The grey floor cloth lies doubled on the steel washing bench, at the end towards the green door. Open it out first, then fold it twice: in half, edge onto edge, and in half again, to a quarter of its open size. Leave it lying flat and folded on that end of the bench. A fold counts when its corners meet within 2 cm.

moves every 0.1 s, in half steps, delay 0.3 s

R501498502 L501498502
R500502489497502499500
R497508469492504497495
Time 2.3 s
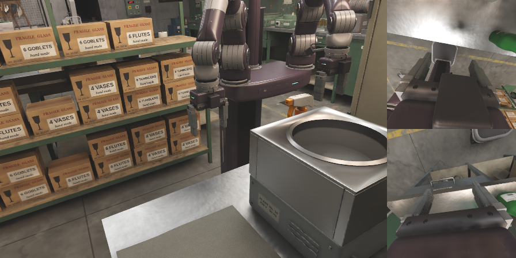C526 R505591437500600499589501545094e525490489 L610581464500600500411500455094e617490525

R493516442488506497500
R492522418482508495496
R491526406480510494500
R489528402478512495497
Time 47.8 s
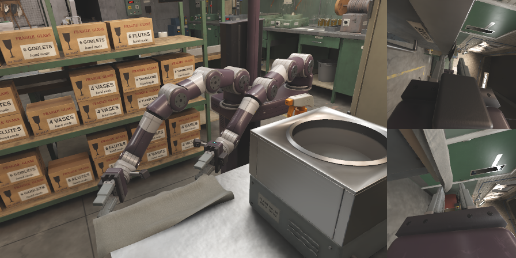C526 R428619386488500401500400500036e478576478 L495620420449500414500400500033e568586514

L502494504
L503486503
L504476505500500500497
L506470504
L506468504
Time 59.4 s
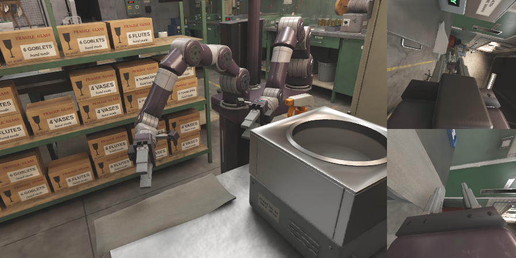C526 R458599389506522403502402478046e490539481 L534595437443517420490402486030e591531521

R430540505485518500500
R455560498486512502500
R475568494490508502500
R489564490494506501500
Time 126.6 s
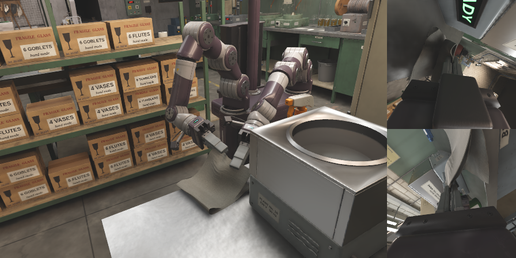C526 R516600419562523425512592538006e502527488 L521605402449537422491408463006e585569506

hold
L502496505
hold
hold
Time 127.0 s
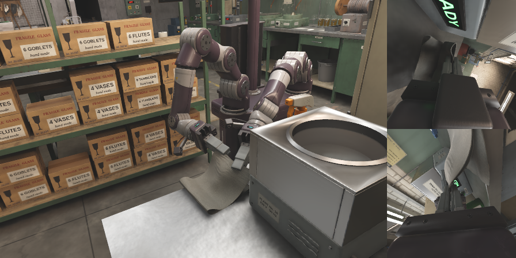C526 R517601419562514423518593532006e500531486 L522605400450539423478408467006e585567504

hold
R496490500498500501500 L496490500494500505500
R489484494495500504500 L487480495486500508500
R483480492494498507500 L483474492483498510500
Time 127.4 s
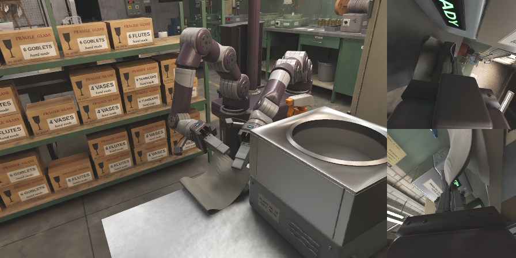C526 R517601419562514423518593532006e500531486 L522605400450539423479408467006e585567504

R481478491494498507500 L480470489480498513500
R480478489495500504500 L478472490480498513500
R482482488495500504500 L480476489480496513500
R482484490496500506500 L482478490482498513500
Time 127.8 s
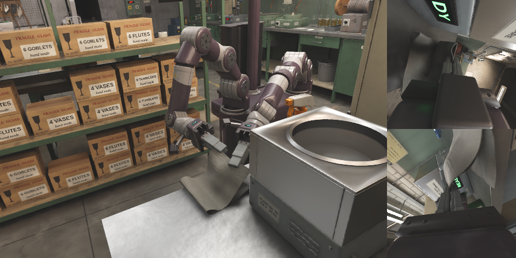C526 R514598417563514423514595529006e500530487 L519601398449528419485404476006e584573505

R485486491495500504500 L484482494484498509500
R491490495 L491488500490498507500
hold
hold
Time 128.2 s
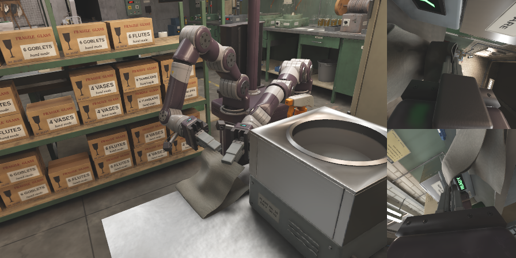C526 R510595414562514423511596527006e500529487 L515596395448513415494401489006e582586504

hold
R502498504
hold
L502496505
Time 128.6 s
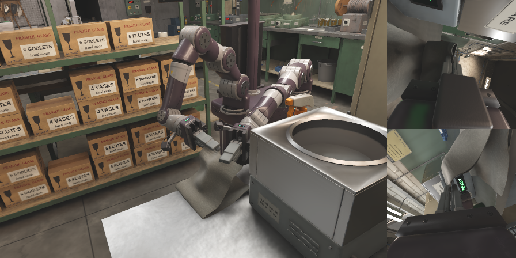C526 R509594414562514423511596526006e500529487 L514595395449509415496400492006e580590503

hold
hold
hold
hold
R504506505502498499500 L502508505503502497500
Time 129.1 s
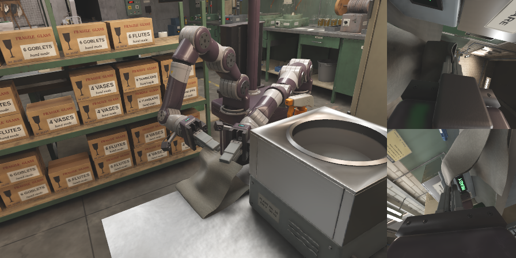C526 R509594414562514423511596526006e500529487 L514595395449509415496400492006e581590503

R507516506505496496500 L501518506506504495500
R510522507506496493500 L502524505510506493500
R510524507505498491500 L502526505512506492500
R515524509504500489500 L509526509514506492500
R518522512502502490500 L516524512515504489500
R519520513502502490500 L519522513515502489500
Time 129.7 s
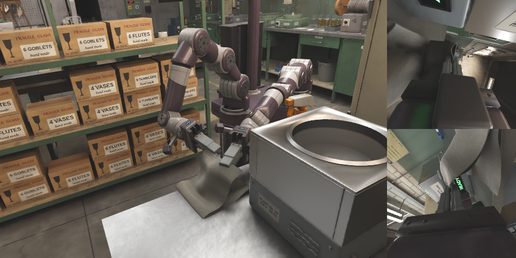C526 R511598415564514425513595529006e499532486 L513599395447515417492401488006e581589503

R519522513501504493500 L522524514515500489500
R518522512500506496500 L522526514515498489500
R516522512498506496500 L520524515516496491500
R514520511497506499500 L520520515514496492500
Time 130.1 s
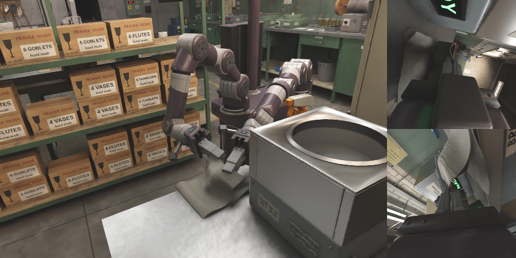C526 R514603416565511425520593531006e497535483 L516605396446527420485404478006e583583502

R513518509496506502500 L517518514512496492500
R513514509495506502500 L516518512510498493500
R510512508495504502500 L516516511508498494500
R507506506 L510508508505498496500
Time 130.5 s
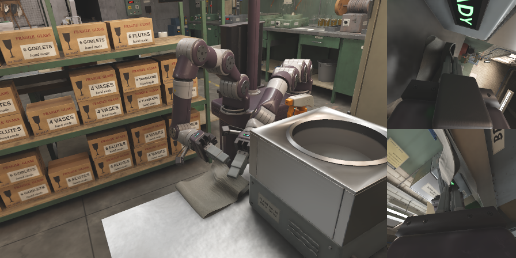C526 R517609418561509422524593529006e497539481 L519610399450539423479408467006e583573502

hold
hold
hold
L503498503
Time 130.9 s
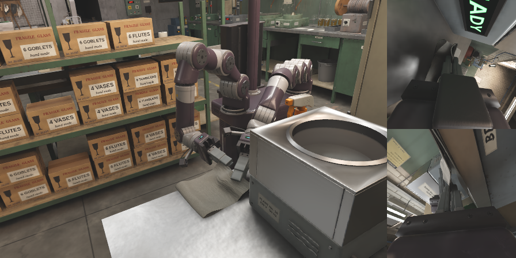C526 R519612419559507420523594526006e496541480 L522614400452546425476411461006e583570502

R501498502498500501500 L503500503
R503500503494502505500 L505504506504500498500
R504504505490502511500 L508508507507498497500
R504508505489500514500 L510510508506496495500
R504508505488500512508 L510508508506498495510
R503504503493502508500 L507504506504498498508
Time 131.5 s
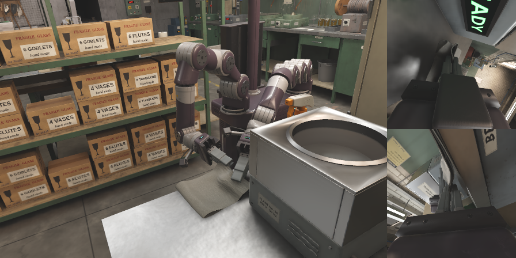C526 R520612419558507419522595524006e496542480 L522614400453547425475412460005e583570502

L505500502502500499500
hold
hold
L502498504
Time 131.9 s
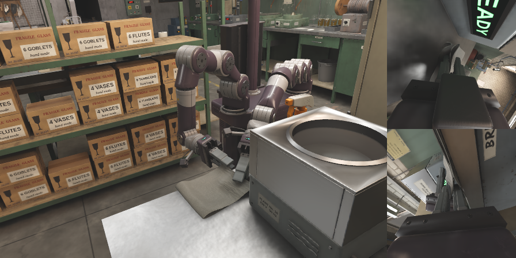C526 R520614420557506418514598516014e496544479 L523616401456551427474414456013e583570502

hold
hold
R510496507 L509498511500498500500
R516496512 L517498519502496499500
R520494515 L521496523502496499500
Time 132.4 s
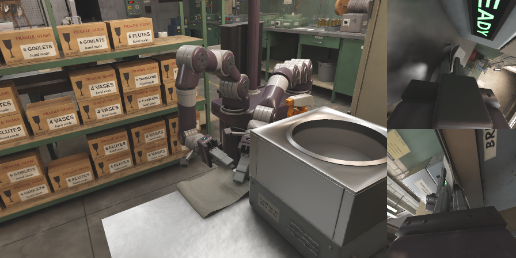C526 R520614420557506418514598516014e496544479 L523616401455552427473414456013e583570502

R518494516 L523494522502496499500
R513492518 L524486524499494498500
R508490523 L523478527499494498500
R502486530 L522470534498492501500
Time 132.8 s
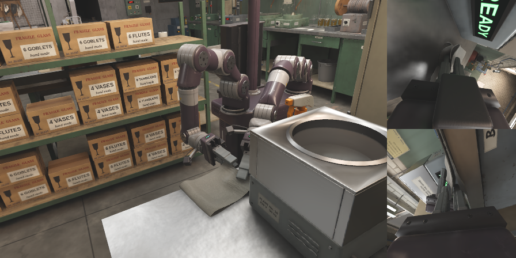C526 R524613422557506418514598516014e497543479 L527616405457552426474415454013e584563504

R495480537e480484518 L524460544496490502500
R490476542 L527452549494490501500
R490484535 L524466544497492499500
R494488525 L517476528498496501500
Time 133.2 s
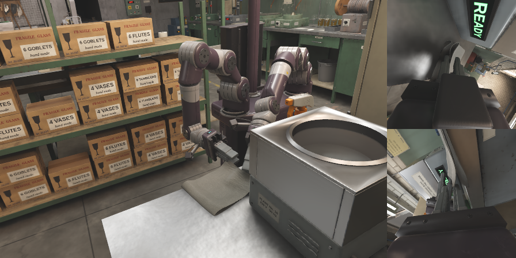C526 R524611427557506418514598517014e498541483 L531611410460552425476415454013e587556508

R499494512 L508490512500498500500
L502498504
hold
hold
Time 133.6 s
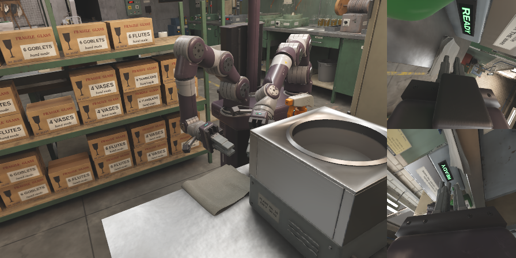C526 R522608434557506418514598516014e495537487 L535604418463550422478413455013e592554519

hold
R495494485506502508497
R488490468513504518495
R485486456520508524500
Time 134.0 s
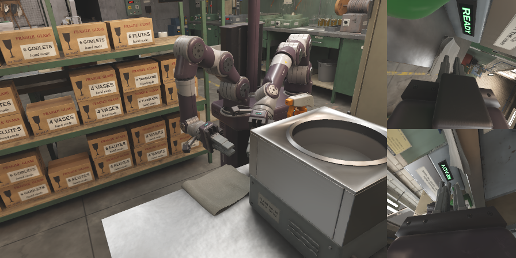C526 R522608434557506418514598516014e495537487 L535604418463550422478414455013e592554520

R482486451520510526500
R482486449521510528500
R479490448524510529500
R476500447527512525500
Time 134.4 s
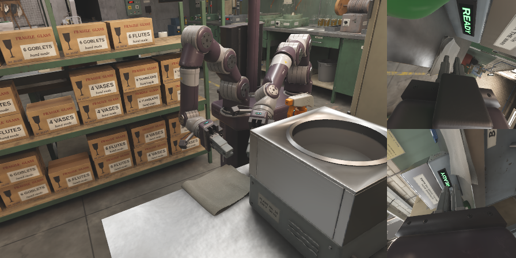C526 R520606426552522417501596526008e502529489 L535604418463550422478414455013e592554520

R474512446530512522497
R474520446531512519500
R474524448531514519500
R476528452529514520500
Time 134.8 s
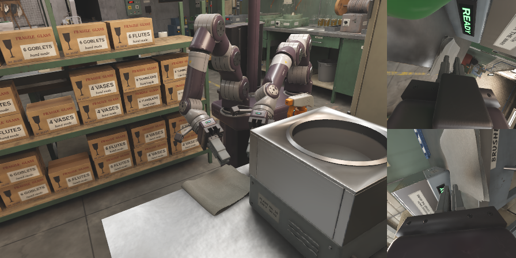C526 R515606414539546420486589544008e512522491 L535604418463550422478414455013e592554520

R479528457525512517500
R486526473516508511500
R493524490
R497522499
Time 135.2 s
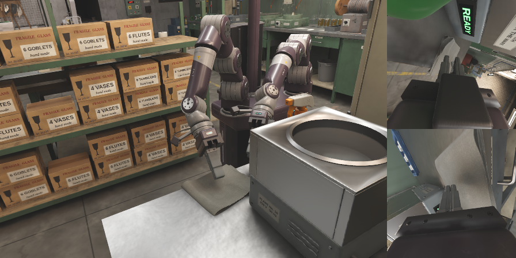C526 R510612402524567430480574564001e517522486 L535604418463550422478414455013e592554520

R499520503
hold
R502506504
hold
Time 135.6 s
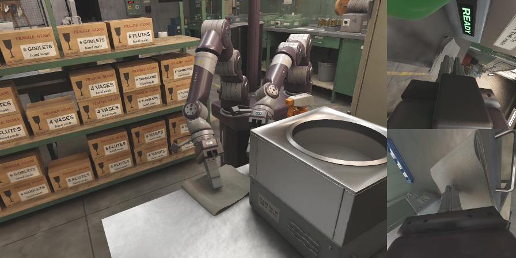C526 R508617399521571432479571568001e517525482 L535604418463550422478414455013e592554520

hold
R494506496
R486506489
R479506483
R475506478
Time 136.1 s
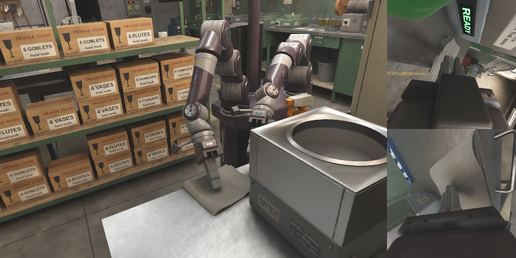C526 R508617399521570432479571567000e516526481 L535604418463550422478414455013e592554520

R470506472
R466506467
R463506466
R463506466
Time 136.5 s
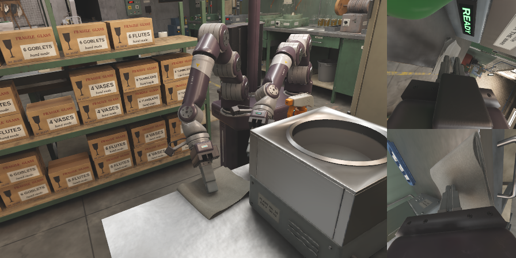C526 R504617395521570432479571567000e514529479 L535604418463550422478414455013e591554520

R466506467500504500500
R467506466500508500500
R469506466501512502500
R471508465501512502500
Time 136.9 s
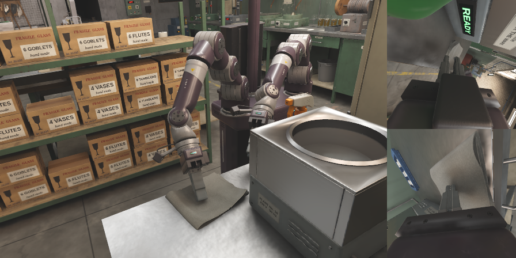C526 R496617387521570432479571567000e510534475 L535604418463550422478414455013e592554520

R474508466500512500500
R473508470502512499500
R479508477
R487508486
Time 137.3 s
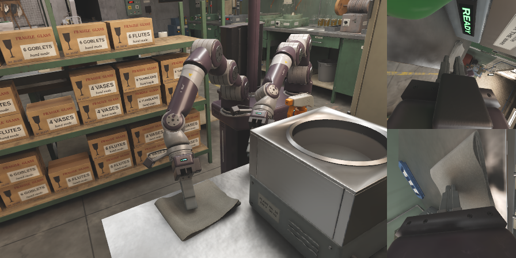C526 R489617379516570431483571568000e508539471 L535604418463550422478414455013e592554520

hold
R498508501
hold
R501508502
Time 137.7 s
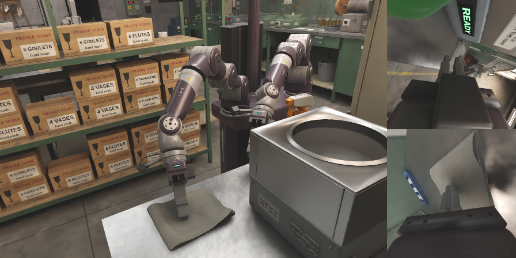C526 R485617374513570430487571569000e507544468 L535604418463550422478414455013e592554520

R501506502
R501494502
R507480501
R527468501500492500500
R552460503500484500500
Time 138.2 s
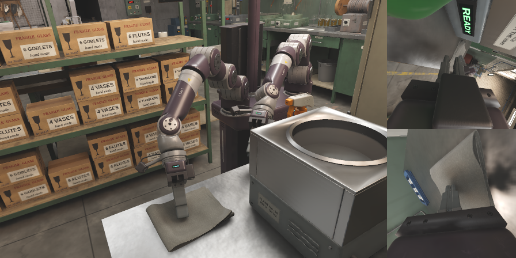C526 R485617374512570430487571569000e507544468 L535604418463550422478414455013e592554520

R570462499500480500500
R579470495500480500500
R578488493500486500500
R574506493
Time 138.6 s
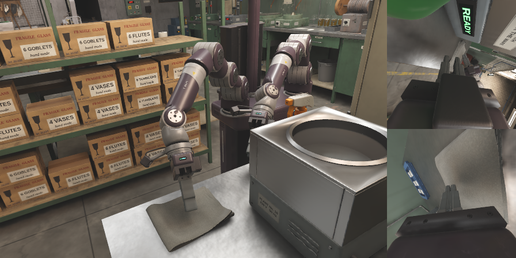C526 R492610373518571432482571568001e509541469 L535604418463550422478414455013e592554520

R552514494
R527518497
R513522499
R504522500
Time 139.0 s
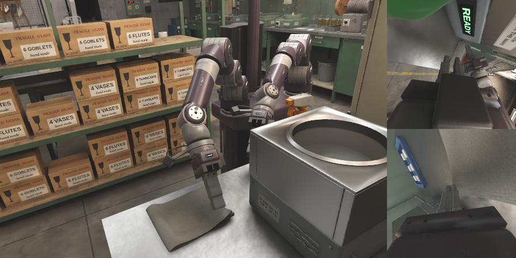C526 R509609371523571433476571567001e516538469 L535604418463550422478414455013e592554520

R503520501
R503518501
hold
hold
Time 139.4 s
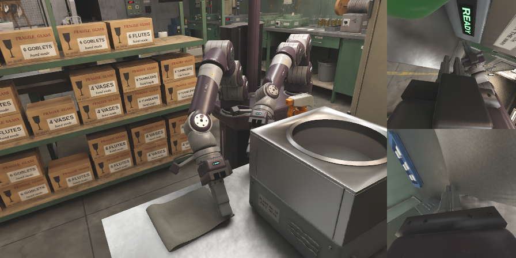C526 R511615370523571433477571567001e518539467 L535604418463550422478414455013e592554520

hold
R501500502
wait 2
R501490502
R499480503
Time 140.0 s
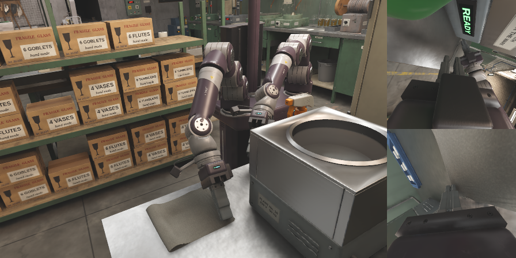C526 R511616370523571433477571567001e517541466 L535604418463550422478414455013e592554520

R500472504
R500468504500500500506 L502496504500500500504
R494462507 L502494505
R487456510500500500514 L504492509500500500511
R477444517 L504486514
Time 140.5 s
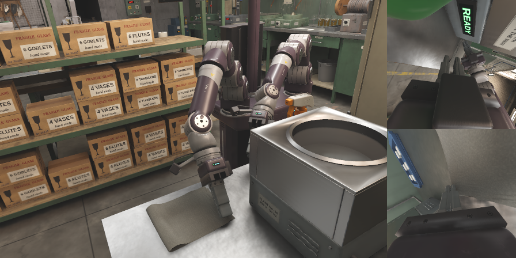C526 R511613370523571433477571567001e518539467 L535605418463550422478414455013e592554520

R467432524498500501515 L504482518500500500512
R457434541497498499500 L505476522
R453444556495496498515 L508478523500500500512
R449452567495496498500 L508476523
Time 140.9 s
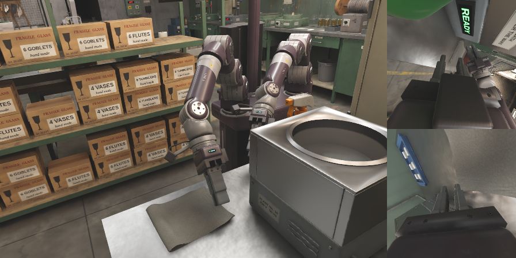C526 R508604372523571433477571567018e517535471 L536603419463551422478414454029e592552521

R449458571495496498515 L507476521500500500511
R450460573494496496500 L507476521
R451462570494496496507 L507478521500500500506
R460468557495496498500 L506482517
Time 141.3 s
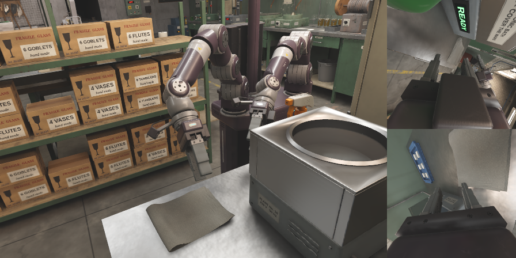C526 R497592383525568431476573564048e513528480 L537598423463550422478414455053e594548525

R472478541 L503486512
R486488522 L501492508
L502498504
hold
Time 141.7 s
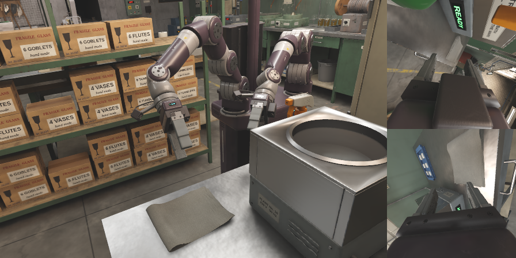C526 R487584397528565429476576560070e510522490 L538594427463550422478414455070e596545528

hold
hold
hold
hold
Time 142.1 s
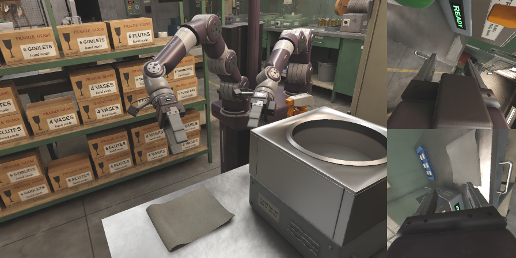C526 R485583400528565429476576560070e509522492 L538593428463550422478414454070e596544529

hold
hold
hold
hold
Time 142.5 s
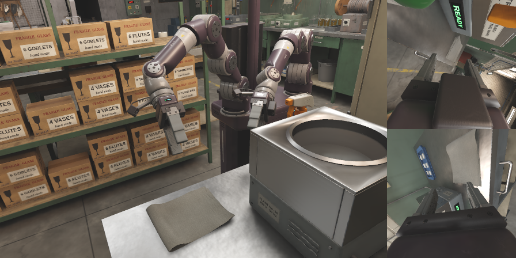C526 R485583400528565429476576560070e509522491 L538593428463550422478414454070e596544529

hold
hold
hold
hold
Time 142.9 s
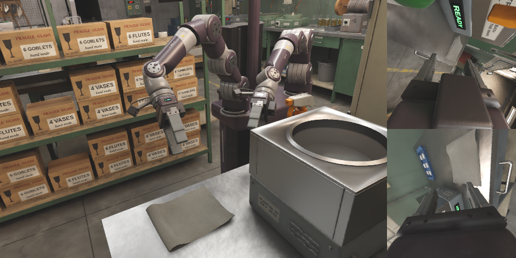C526 R485583400528565429476576560070e509522491 L538593428463550422478414454070e596544529

done
